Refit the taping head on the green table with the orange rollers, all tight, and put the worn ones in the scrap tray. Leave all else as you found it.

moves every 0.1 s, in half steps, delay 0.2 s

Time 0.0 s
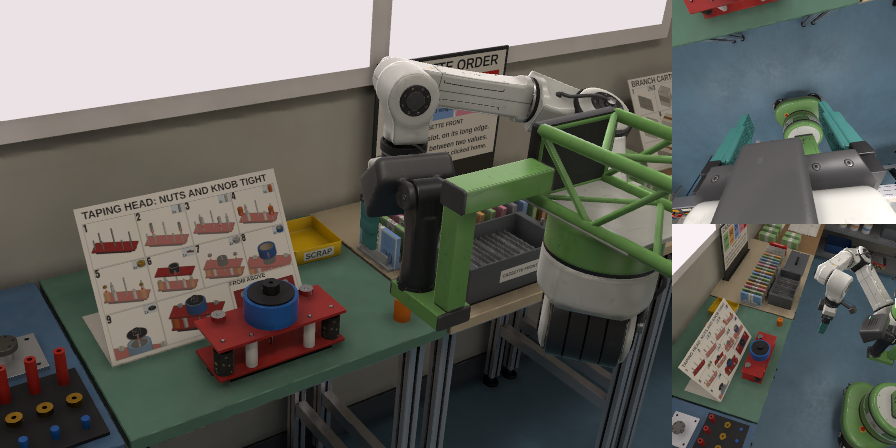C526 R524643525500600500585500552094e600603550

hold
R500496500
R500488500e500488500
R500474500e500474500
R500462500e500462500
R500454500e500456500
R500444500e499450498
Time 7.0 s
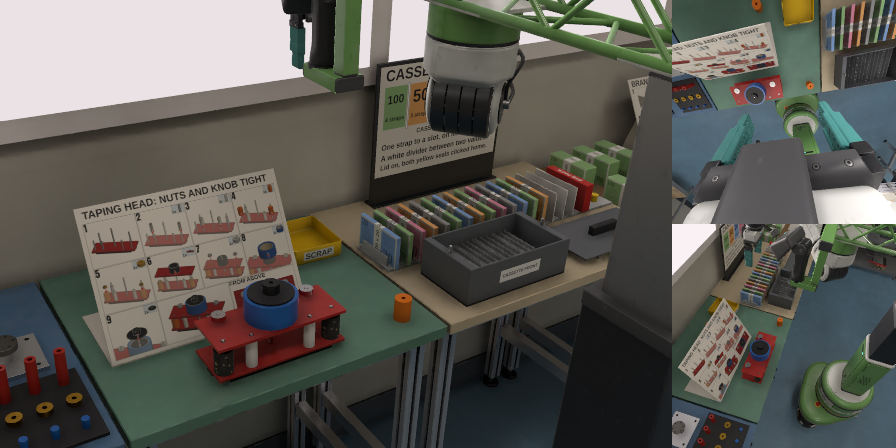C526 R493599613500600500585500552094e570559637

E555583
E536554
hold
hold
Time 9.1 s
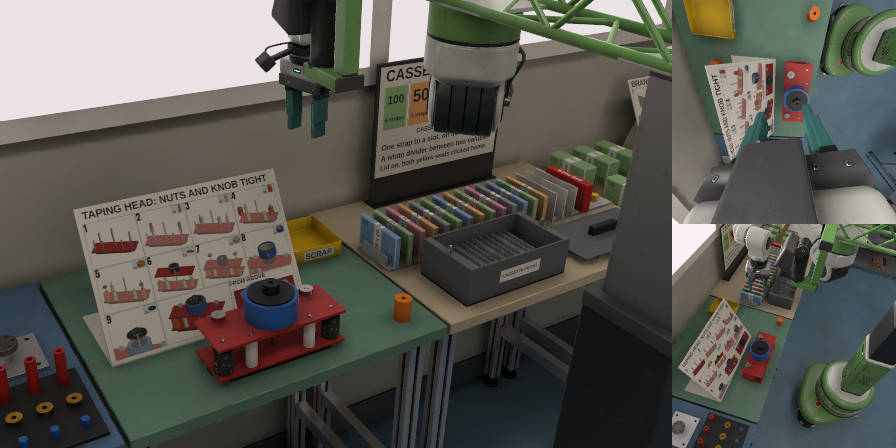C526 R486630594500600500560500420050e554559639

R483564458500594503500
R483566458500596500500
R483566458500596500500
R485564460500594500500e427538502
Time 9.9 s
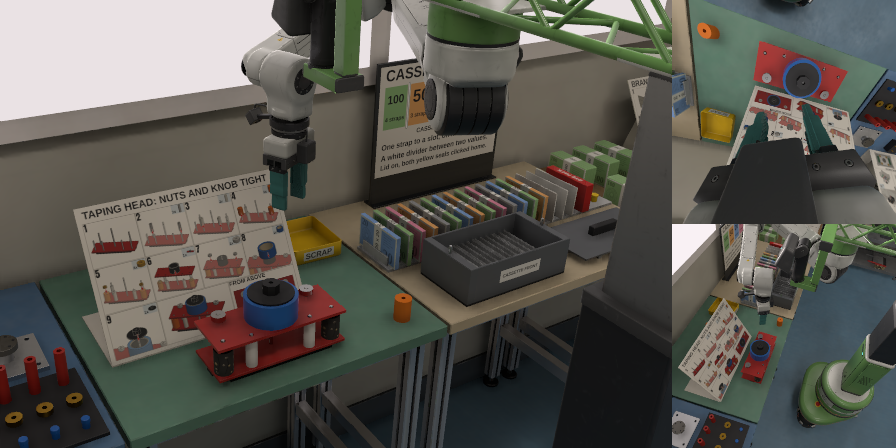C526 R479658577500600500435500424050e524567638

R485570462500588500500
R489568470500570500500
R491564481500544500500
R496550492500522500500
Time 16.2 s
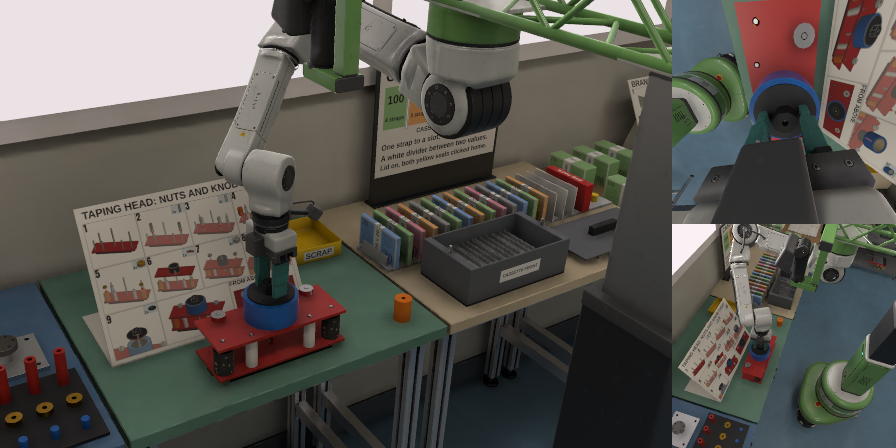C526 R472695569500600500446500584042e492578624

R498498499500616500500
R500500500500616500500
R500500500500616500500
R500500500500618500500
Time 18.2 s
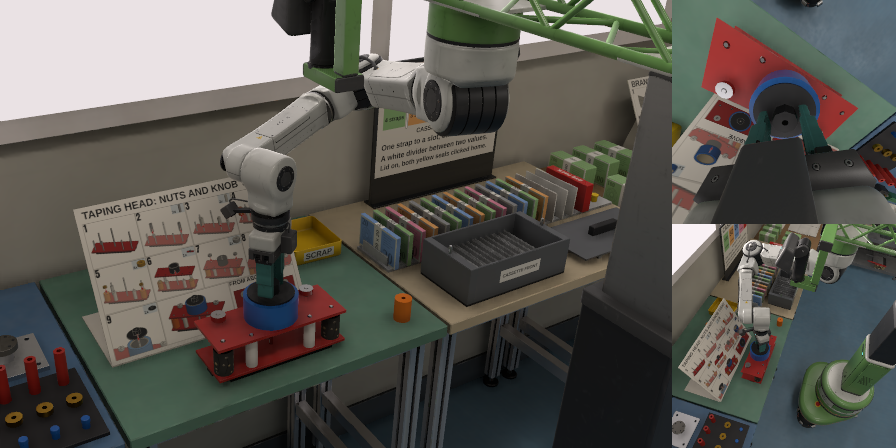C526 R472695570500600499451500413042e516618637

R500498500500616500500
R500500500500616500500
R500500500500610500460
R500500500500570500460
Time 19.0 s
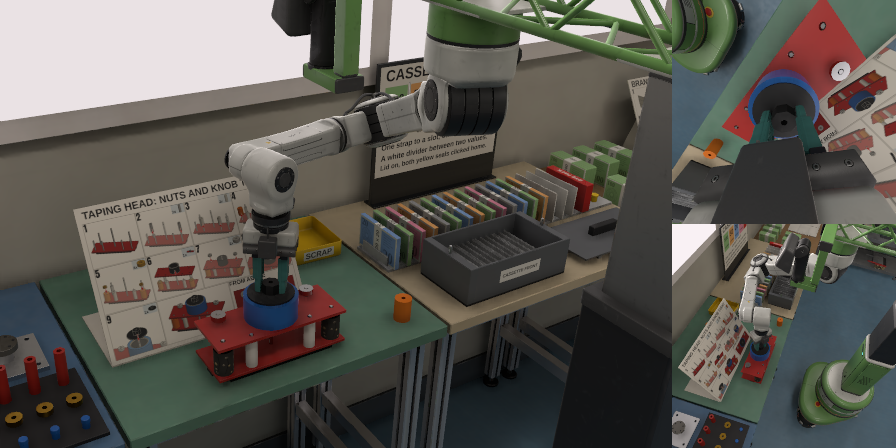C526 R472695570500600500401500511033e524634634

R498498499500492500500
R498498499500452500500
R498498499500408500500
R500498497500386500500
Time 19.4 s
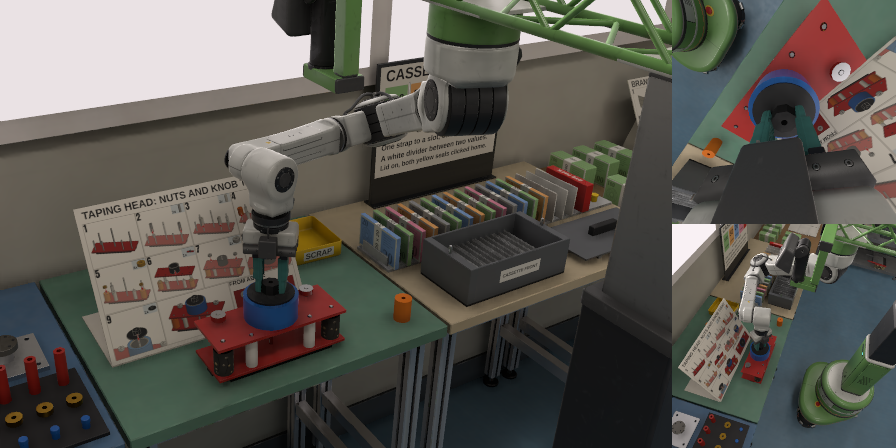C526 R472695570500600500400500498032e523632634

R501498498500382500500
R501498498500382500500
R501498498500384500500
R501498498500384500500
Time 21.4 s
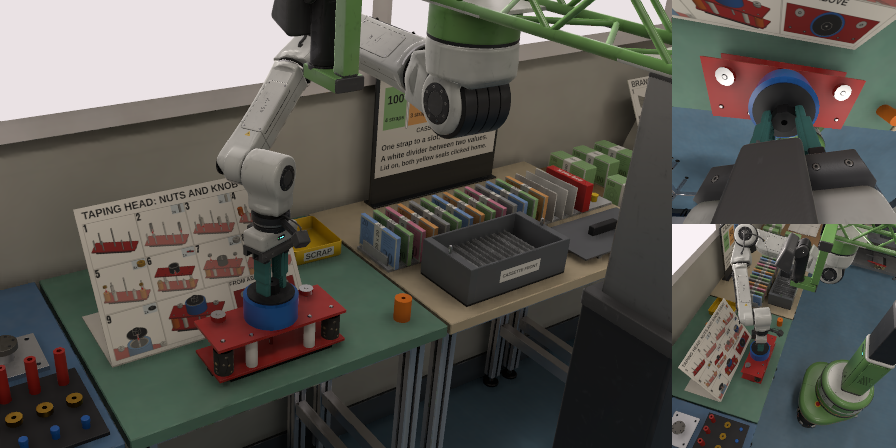C526 R472695569501600500546500589032e497586630

R497500500499384502500
R497500500500384500500
R497500500500390500510
R497500500500428500500
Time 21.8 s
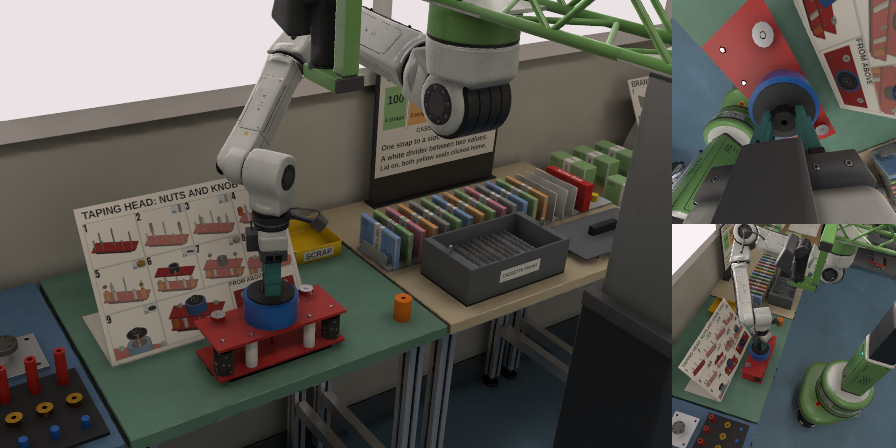C526 R472695570500600500464500593032e494580626

hold
hold
hold
hold
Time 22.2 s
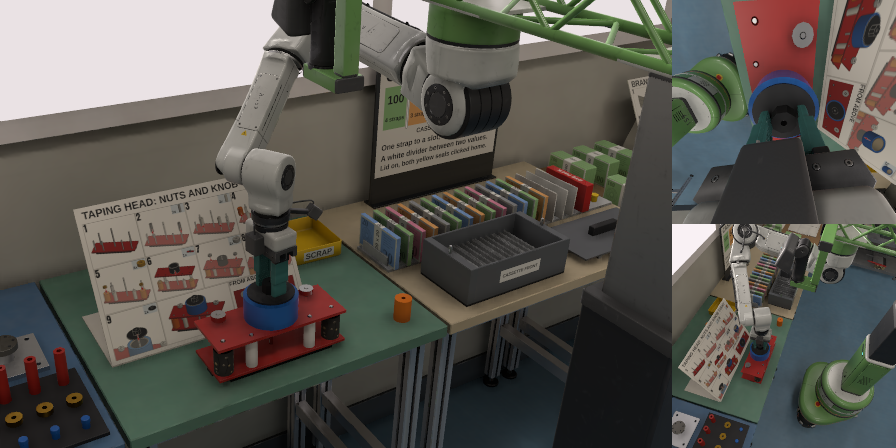C526 R472695570500600500437500577042e493579625

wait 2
R501498498500546500500
R501498498500594500500
R500500500500616500500
R500500500500616500500
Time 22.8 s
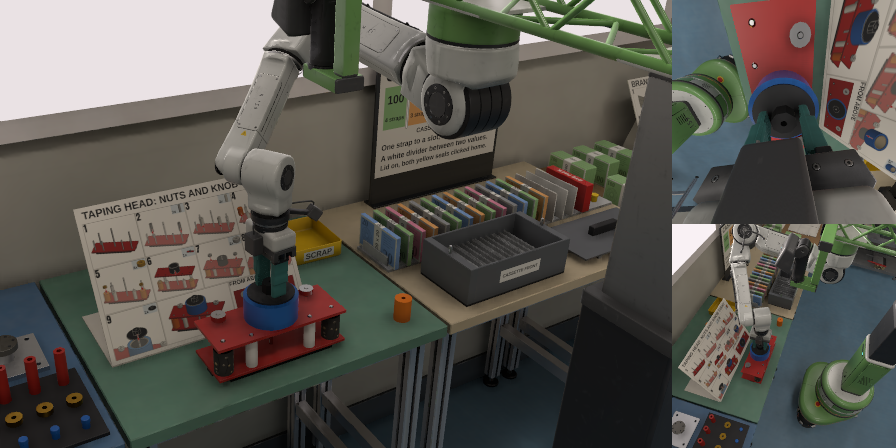C526 R472695569500600500455500589042e494580626

R500500500500616500500
R501498498499618502500
R500500500500618500500
R500500500500616500500
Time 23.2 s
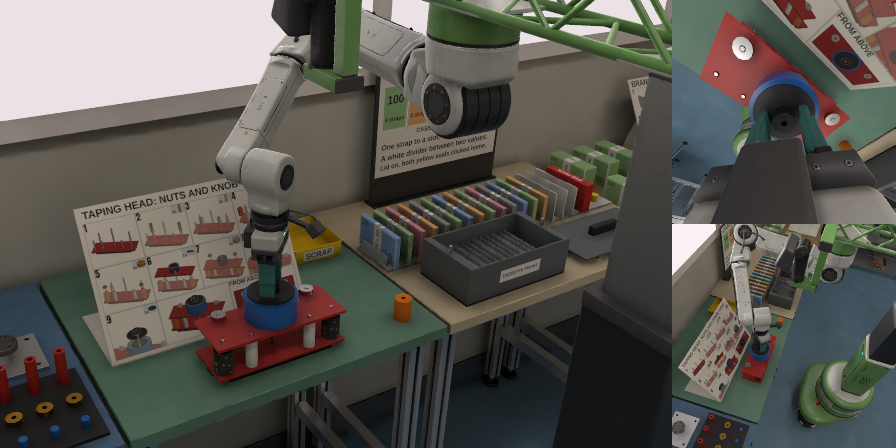C526 R472695569500600500537500593042e498586630

R500500500500616500500
R501498498500618500500
R500498500500618500500
R500500500500616500500
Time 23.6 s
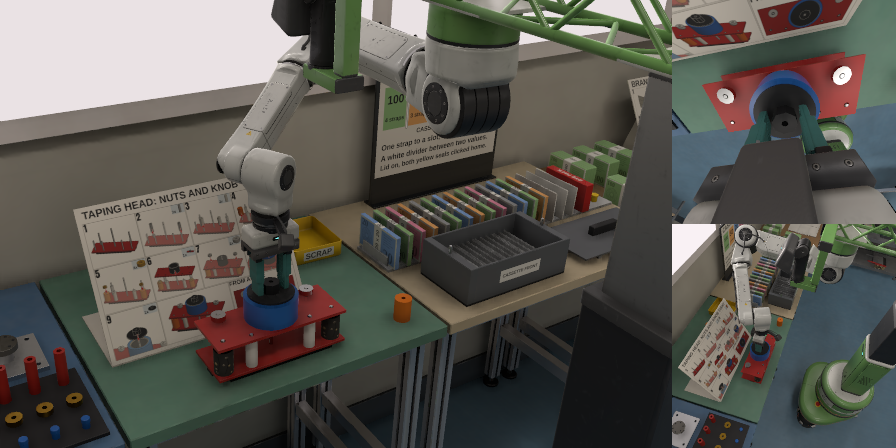C526 R472695569500600500594500534042e502593633

R500500500500616500500
R500500500500618500500
R500500500500618500500
R501500498500616500500
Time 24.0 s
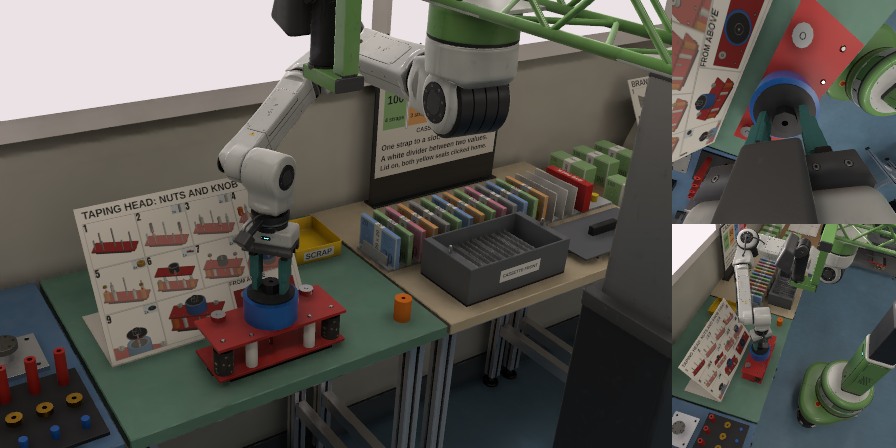C526 R472695569500600500588500452042e507600635

R501500498500616500500
R500500500500616500500
R500500500500618500500
R500498500500618500500
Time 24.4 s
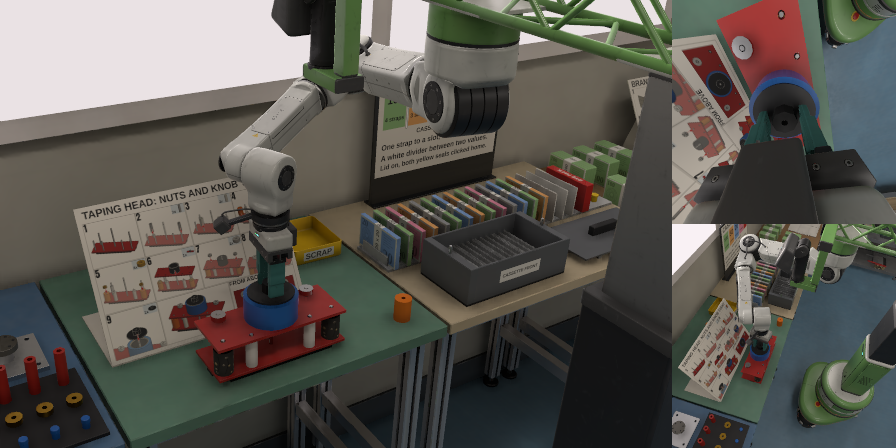C526 R472695569500600500522500403042e512609637

R500498500500616500500
R500500500500616500500e528556495
R500500500500618500500
R501500498500618500500
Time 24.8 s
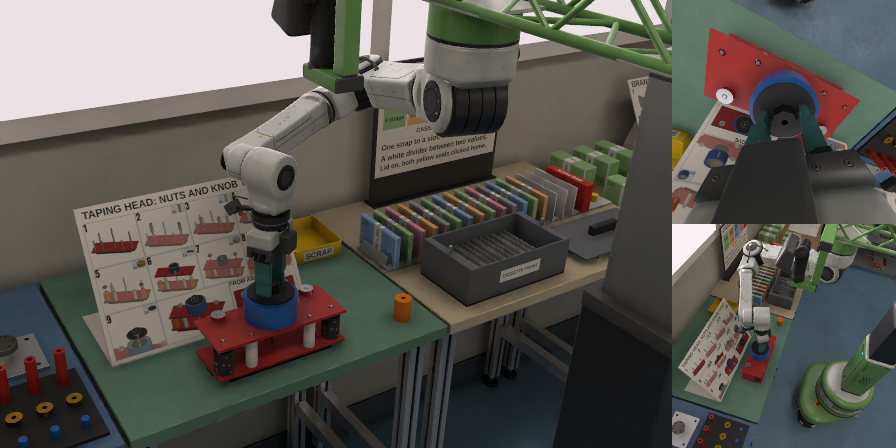C526 R472695570500600499442499419042e517619637

R500500500501616498500
R500500500501608498460
R500500500500570500460
R501500498500528500460
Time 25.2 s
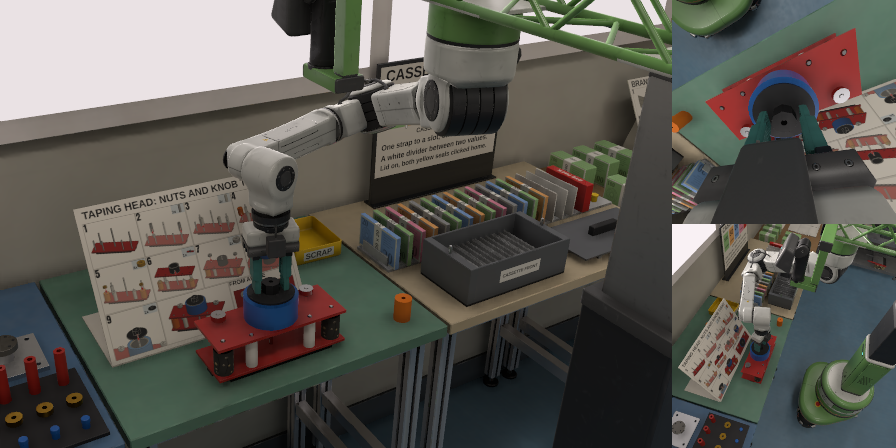C526 R472695570500600500401500489042e523631635

R500500500500504500460
hold
hold
R500500500500492500500
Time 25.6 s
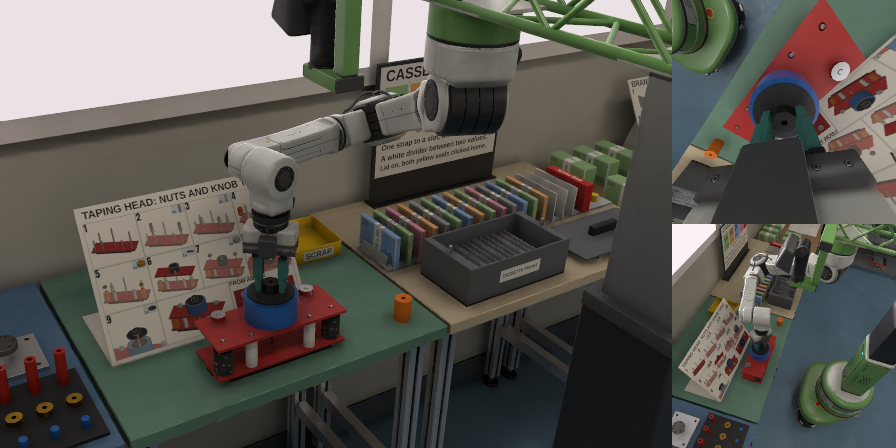C526 R472695570500600500401500511032e524633634

R500500500502454501500
R500500500502410501500
R500500500502388501500
R500500500502384501500
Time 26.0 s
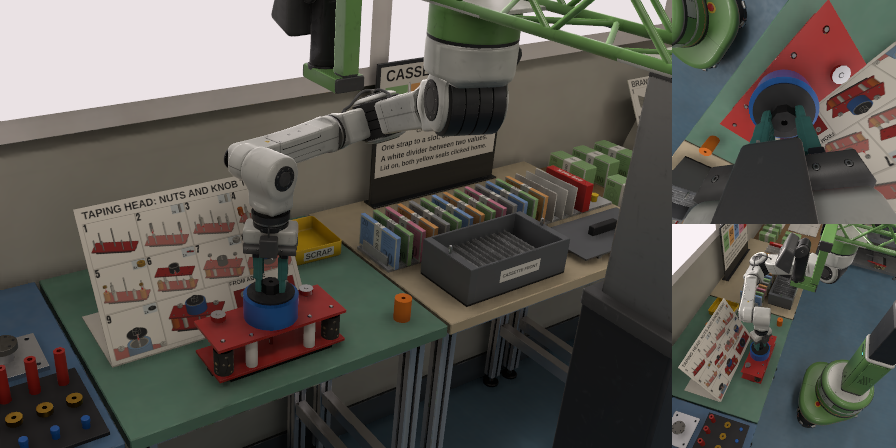C526 R472695570500600500401500488032e521628635

R500500500502382501500
R500500500502382501500
R500500500500382500500
R500500500500384500500
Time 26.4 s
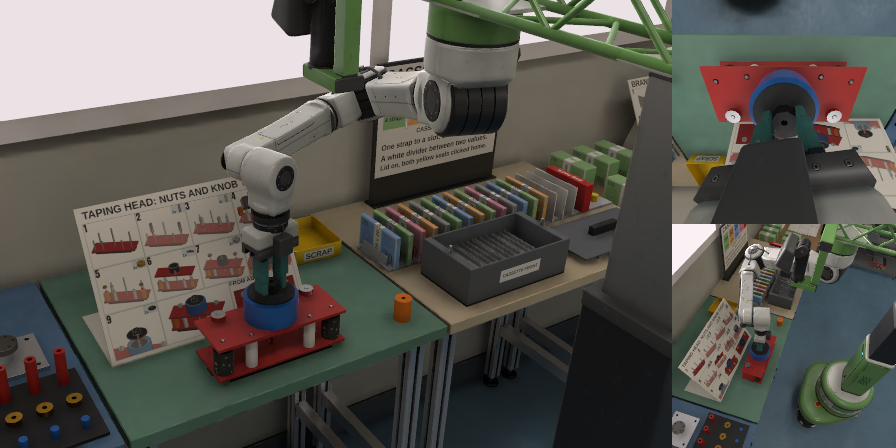C526 R472695569500600500443500418032e515616637

R500500500500384500500
R500500500500382500500
R502500501500382500500
R502500501500384500500
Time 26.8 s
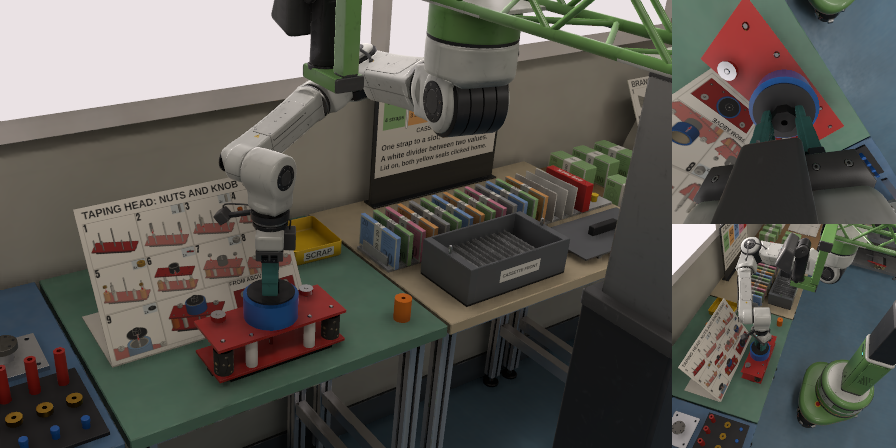C526 R472695569500600500523500403032e510606636

R502500501500384500500
R502500501500382500500
R502500501500382500500
R500500503500384500500
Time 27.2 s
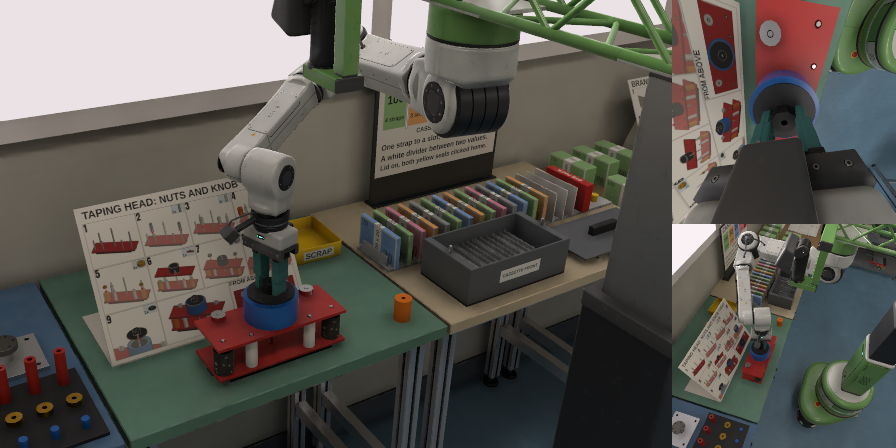C526 R472695569500600500588500453032e505598635

R499500502500384500500
R499500502502384501500
R499500502502382501500
R499500502500382500500
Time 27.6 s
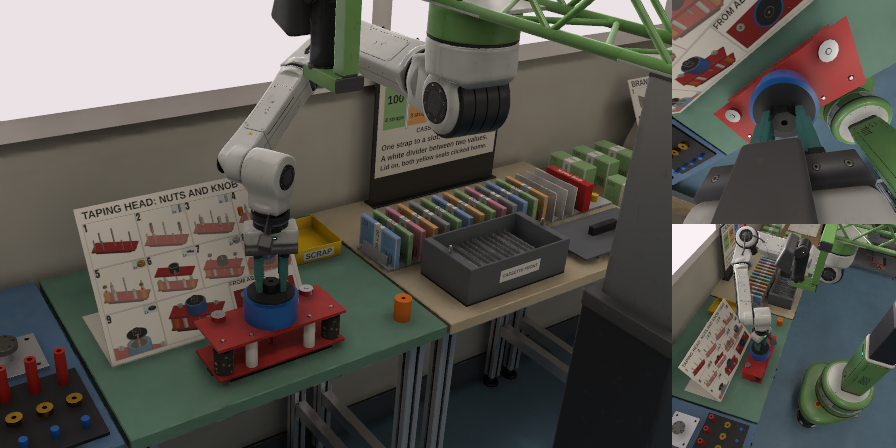C526 R472695569500600500594500534032e500590632

R499500502500382500500
R499500502500384500500
R499500502499384502500
R499500502499384502500
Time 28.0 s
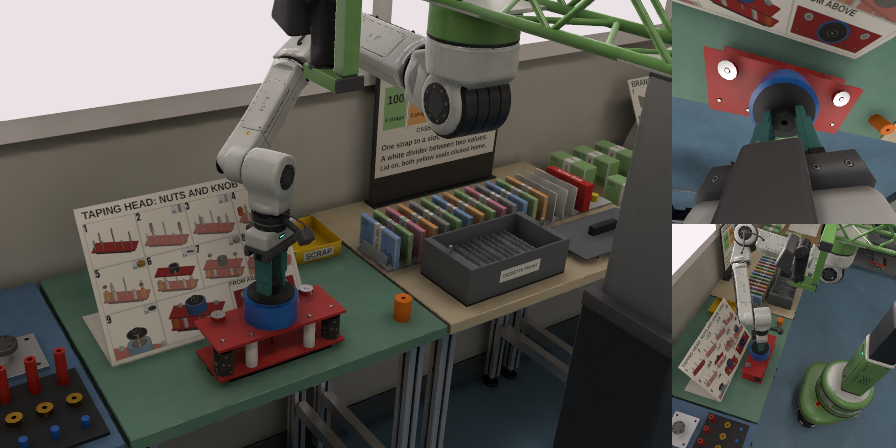C526 R472694569500600500536500593032e497584629

R499500502500382500500
R498500499499390502510
R498500499499430502500
R500500500500472500500
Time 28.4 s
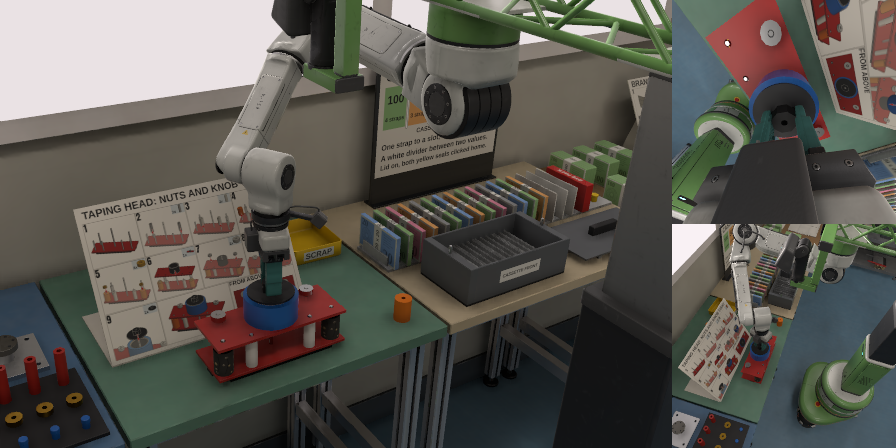C526 R472694569500600500455500589032e493579626

R500500500
hold
hold
R500500500500548500500
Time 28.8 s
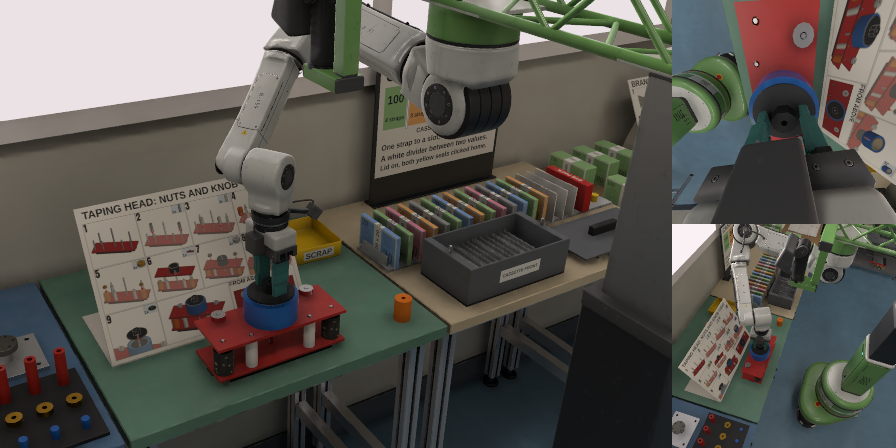C526 R472694569500600500437500577042e493579625

R500500500500596500500
R500500500500616500500
R500498500500616500500
R500498500500616500500
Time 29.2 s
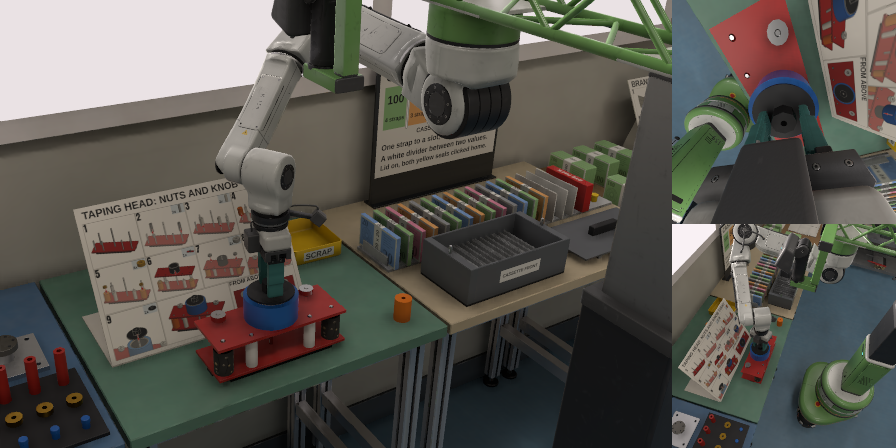C526 R472695569500600500485500599042e495582628

R501500498500618500500
R500500500500618500500
R500500500500616500500
R500500500502616501500
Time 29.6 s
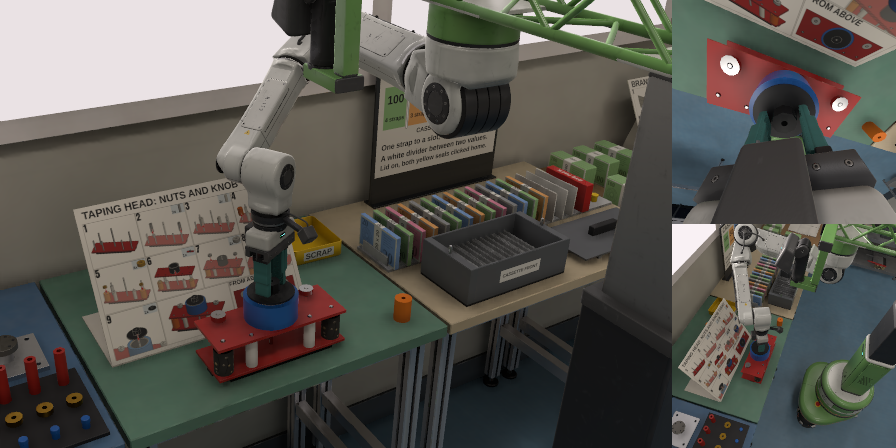C526 R472694569500600500564500576042e499588631

R501500498500618500500
R500498500500618500500
R500500500500616500500
R500500500500616500500
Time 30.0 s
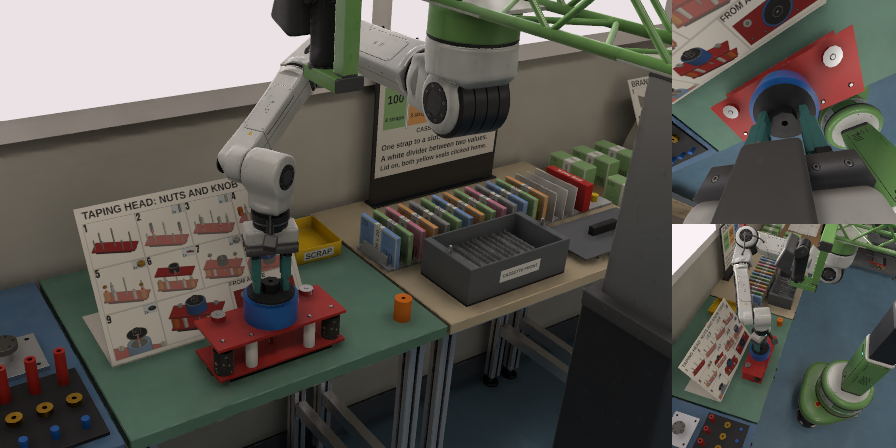C526 R472694570500600500600500502042e503594634

R500500500500618500500
R500500500502618501500
R501500498502616501500
R501498498500616500500
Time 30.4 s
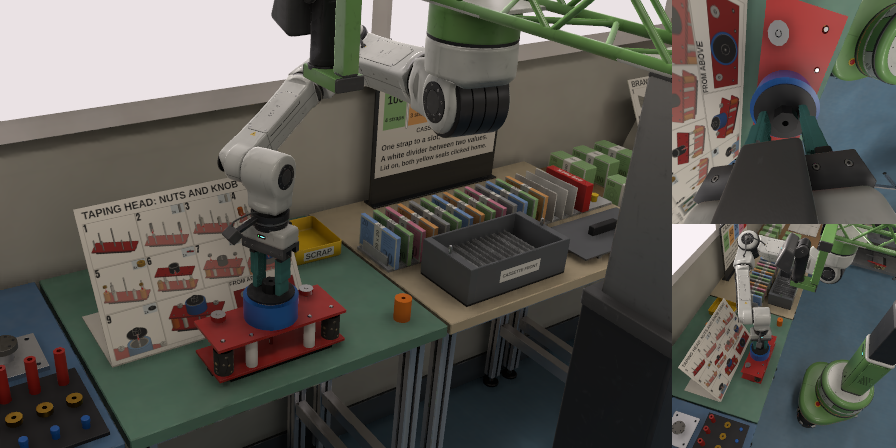C526 R472695570500600500568500427042e508602636

R500498500500618500500
R500500500500618500500
R500500500500616500500
R500500500500616500500
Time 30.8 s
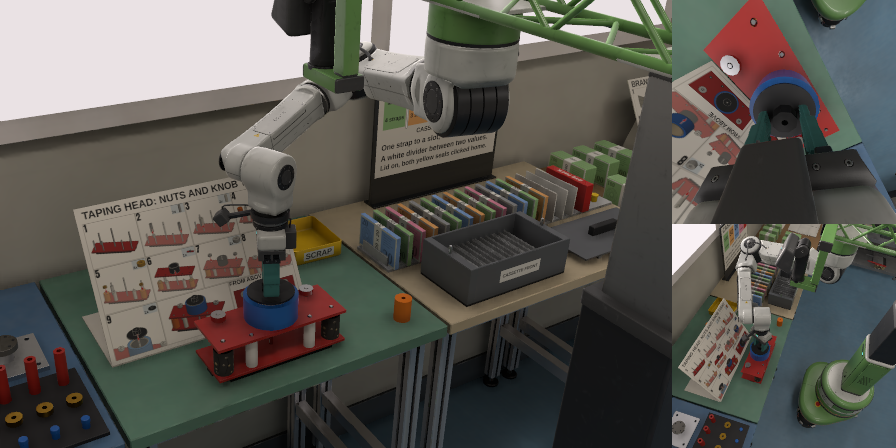C526 R472694570500600500490500400042e513611637

R501500498500616500500
R501500498500618500500
R500500500500618500500
R500500500502616501500
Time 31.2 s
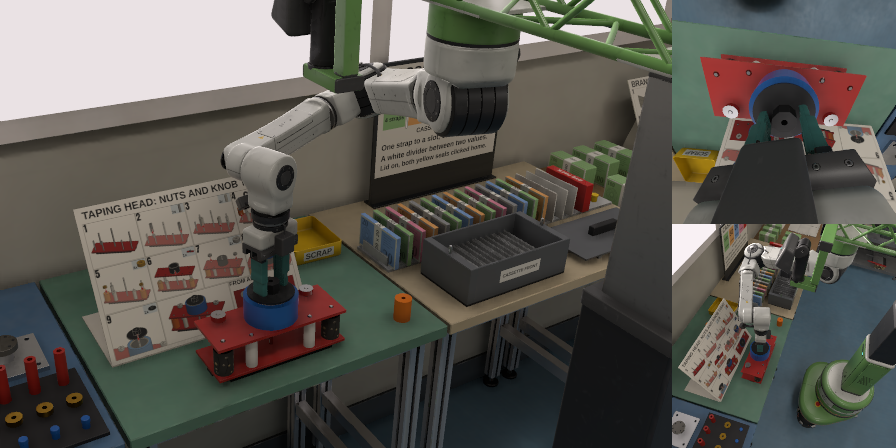C526 R472694569500600500419500441042e518622637

R500500500500608500460
R500500500500570500460
R500500500500528500460
hold
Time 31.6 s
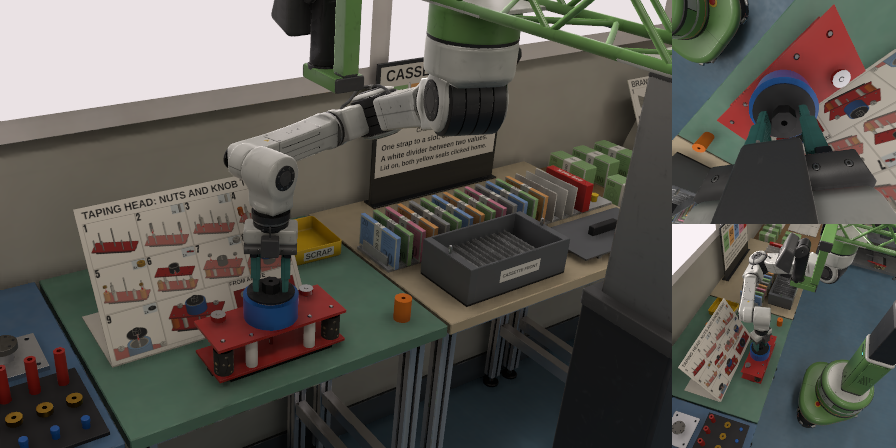C526 R472694570500600500400500509042e523631635

hold
R500498500500500500466
R500498500500492500500
R500498500500452500500
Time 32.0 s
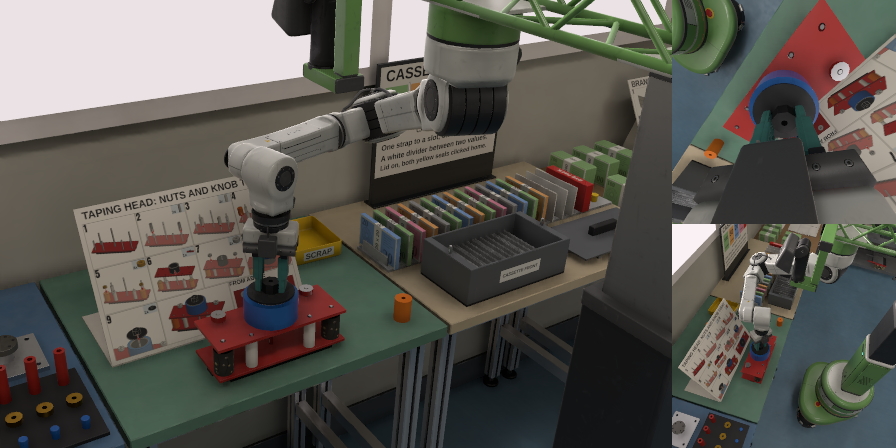C526 R472695569500600500401500511032e523631634

R500498500500410500500
R500498500500388500500
R500498500502384501500
R500498500502382501500
